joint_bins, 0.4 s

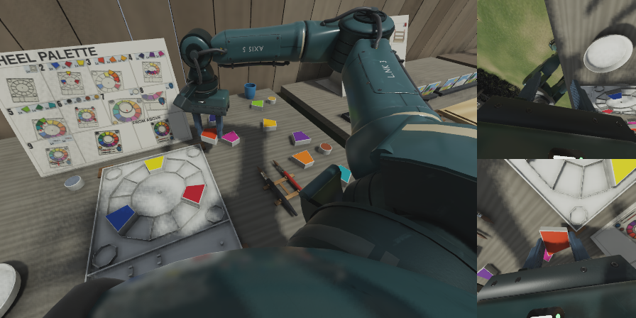R joints 111 51 -107 103 -78 86 -82, 458 -243 78, 0 0 -100, 75 66 0, 46. L joints 144 78 -126 117 -52 108 90, 286 326 156, -32 -20 -93, 73 -68 -10, 58. Torso joints 276. Base. Head -39 46. Camera 92 -51 385, 54 -44 -72, -63 -78 0

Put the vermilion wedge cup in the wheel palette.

126 118 138 155 130 126 110 101 128 128 128 128 128 128 128 135 128 128 128 128 128 128
